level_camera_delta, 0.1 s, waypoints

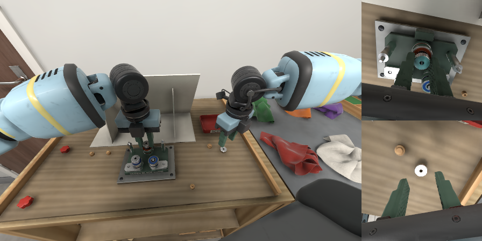R 162 351 294, 0 100 0, 82 0 57, 41. L -114 336 269, 0 100 0, 100 0 2, 23. Base. Camera 1289, 0 66 75, 100 0 0

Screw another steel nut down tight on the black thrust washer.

R500500500500501500500 L501499500500554500477 B500500500
